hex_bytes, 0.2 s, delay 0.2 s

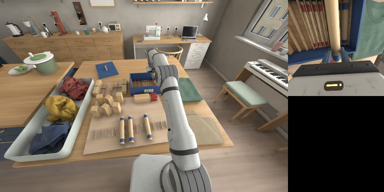R 98 546 755, 22 97 -5, 97 -21 11, 29. Base. Head 3 46. Camera 1542, 0 72 70, 100 0 0

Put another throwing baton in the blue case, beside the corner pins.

81A7BE966800800800FFF800800800800800
